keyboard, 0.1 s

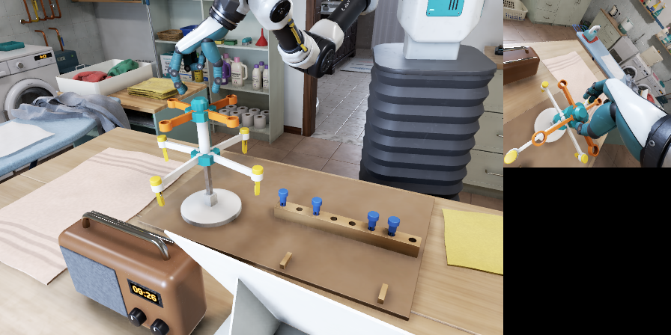R -118 230 755, -1 100 0, -100 -1 9, 53, tips 15 13 124, 24 80 125, 6 80 125, -10 41 66, -21 39 59. Base. Camera 553, -2 49 87, 100 4 0

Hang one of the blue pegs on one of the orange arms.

> d15 r3 s3 q3 x11
